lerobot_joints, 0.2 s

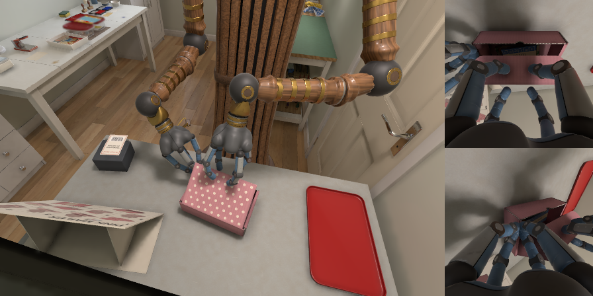R joints -1 -13 7 103 38 -81 -45, 498 -128 89, 23 57 -79, 74 43 52, 0, tips 0 -8 179, 9 1 180, -1 10 180, -9 0 180. L joints 46 37 -110 110 16 -83 15, 548 -6 164, 37 -8 -93, -50 82 -27, 62, tips 0 41 179, 40 1 179, 0 -41 179, -41 0 179. Torso joints 616. Base. Camera 948 48 751, -65 -11 -75, -20 98 3
{"right_j1.pos": -0.6, "right_j2.pos": -12.7, "right_j3.pos": 6.7, "right_j4.pos": 103.3, "right_j5.pos": 38.5, "right_j6.pos": -80.9, "right_j7.pos": -45.3, "right_grip.pos": 0, "right_thumb_x.pos": 0.0, "right_thumb_y.pos": -8.3, "right_thumb_z.pos": 178.7, "right_index_x.pos": 8.8, "right_index_y.pos": 1.1, "right_index_z.pos": 179.7, "right_middle_x.pos": -0.6, "right_middle_y.pos": 9.7, "right_middle_z.pos": 180.4, "right_ring_x.pos": -9.5, "right_ring_y.pos": 0.5, "right_ring_z.pos": 179.9, "left_j1.pos": 46.3, "left_j2.pos": 36.9, "left_j3.pos": -109.6, "left_j4.pos": 109.8, "left_j5.pos": 15.7, "left_j6.pos": -83.2, "left_j7.pos": 14.7, "left_grip.pos": 32, "left_thumb_x.pos": 0.0, "left_thumb_y.pos": 40.9, "left_thumb_z.pos": 179.2, "left_index_x.pos": 40.4, "left_index_y.pos": 1.0, "left_index_z.pos": 178.6, "left_middle_x.pos": -0.1, "left_middle_y.pos": -40.8, "left_middle_z.pos": 178.9, "left_ring_x.pos": -41.0, "left_ring_y.pos": 0.0, "left_ring_z.pos": 179.1, "t1.pos": 615.7, "forward.pos": 0.0, "left.pos": 0.0, "turn_left.pos": 0.0}

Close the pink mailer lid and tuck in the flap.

{"right_j1.pos": -0.8, "right_j2.pos": -12.7, "right_j3.pos": 6.4, "right_j4.pos": 102.7, "right_j5.pos": 38.1, "right_j6.pos": -80.2, "right_j7.pos": -45.2, "right_grip.pos": 0, "right_thumb_x.pos": 0.0, "right_thumb_y.pos": 22.1, "right_thumb_z.pos": 156.7, "right_index_x.pos": -35.0, "right_index_y.pos": 0.4, "right_index_z.pos": 142.3, "right_middle_x.pos": -0.2, "right_middle_y.pos": -35.6, "right_middle_z.pos": 142.5, "right_ring_x.pos": 34.7, "right_ring_y.pos": 0.2, "right_ring_z.pos": 143.2, "left_j1.pos": 47.6, "left_j2.pos": 36.7, "left_j3.pos": -112.0, "left_j4.pos": 109.5, "left_j5.pos": 13.3, "left_j6.pos": -81.6, "left_j7.pos": 15.6, "left_grip.pos": 32, "left_thumb_x.pos": 0.0, "left_thumb_y.pos": 40.9, "left_thumb_z.pos": 179.3, "left_index_x.pos": 41.4, "left_index_y.pos": -1.0, "left_index_z.pos": 179.6, "left_middle_x.pos": -0.1, "left_middle_y.pos": -41.0, "left_middle_z.pos": 179.3, "left_ring_x.pos": -41.4, "left_ring_y.pos": 0.0, "left_ring_z.pos": 179.1, "t1.pos": 615.1, "forward.pos": 0.1, "left.pos": 0.1, "turn_left.pos": 0.0}
